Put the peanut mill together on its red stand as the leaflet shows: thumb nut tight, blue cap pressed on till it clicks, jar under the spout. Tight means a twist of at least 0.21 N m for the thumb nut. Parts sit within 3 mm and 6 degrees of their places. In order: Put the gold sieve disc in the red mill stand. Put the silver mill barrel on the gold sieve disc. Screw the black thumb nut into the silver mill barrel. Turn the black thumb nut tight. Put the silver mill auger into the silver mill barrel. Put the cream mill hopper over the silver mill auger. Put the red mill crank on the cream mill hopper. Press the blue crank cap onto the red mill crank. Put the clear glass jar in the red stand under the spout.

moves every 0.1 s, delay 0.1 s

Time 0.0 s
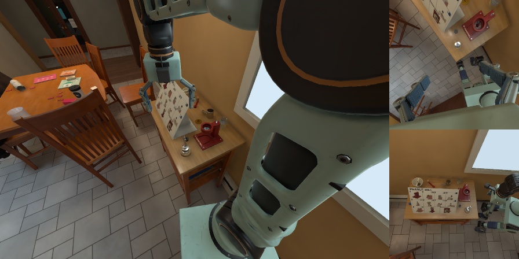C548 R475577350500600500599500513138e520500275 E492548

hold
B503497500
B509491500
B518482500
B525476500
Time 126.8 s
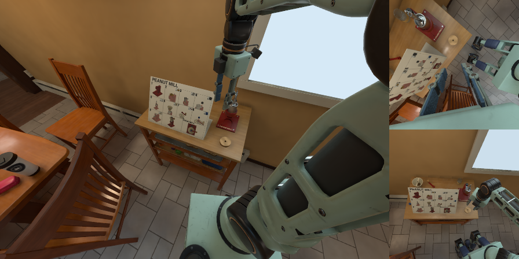C552 R523583355499600500549501413045e532499268 E505552

B513530500
B515532500
B516534500
B516536500
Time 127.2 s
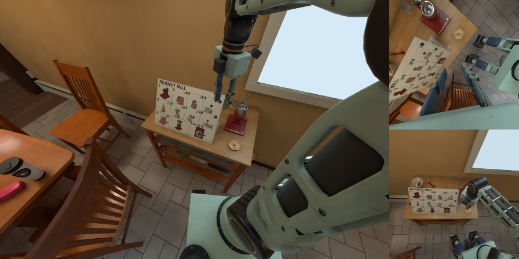C552 R524583355499600500549500413045e533499268 E505552

B516538500
B517538501
B518538501
B518538500
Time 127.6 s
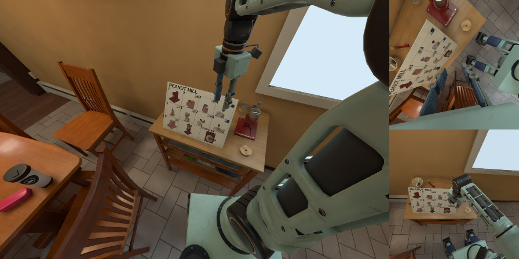C552 R524583355499600500549500413045e531499269 E505552

B517539500
B517539500
B517539500
B517537500
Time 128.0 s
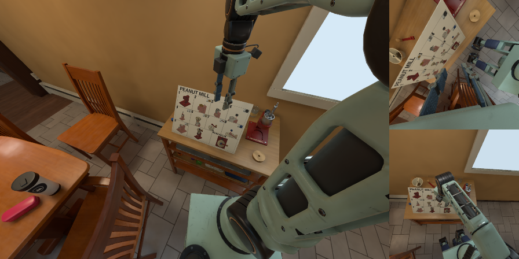C552 R524583355499600500549500413045e533499268 E505552

B516536500
B515535501
B515534501
B514531500
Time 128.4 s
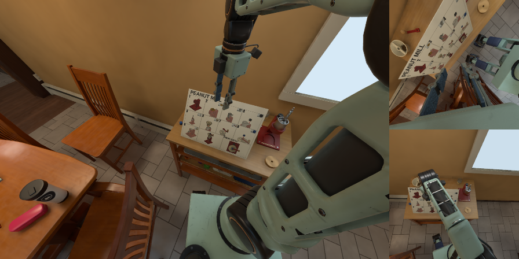C552 R524583355499600500549500413045e533499268 E505552

B513529500
B512527500
B511525500
B510522500
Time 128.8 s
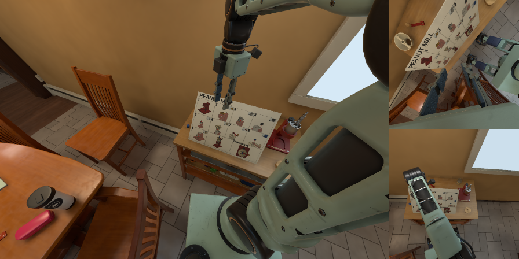C552 R524583355499600500549500413045e532499268 E505552

B509519500
B507515500
B505512500
B504509500
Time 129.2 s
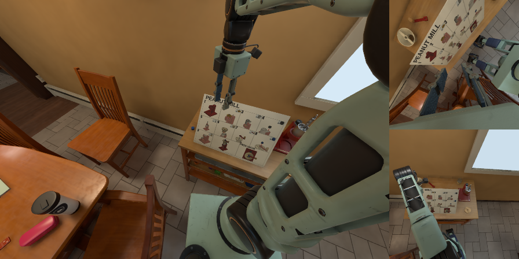C552 R524583355499600500549500413045e532499268 E505552

B503506500
hold
hold
hold
